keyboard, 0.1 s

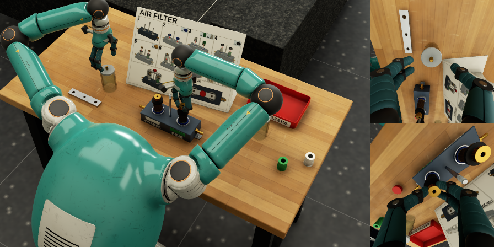R -6 1366 1215, 0 100 0, -42 0 91, 13, tips 0 -14 143, 12 15 145, -12 16 146. L -289 1350 1427, 0 100 0, 50 0 87, 74, tips 0 46 145, 12 -45 146, -12 -45 146. Base. Camera 2337, 0 77 64, 100 0 0

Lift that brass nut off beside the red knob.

R> r1 x13
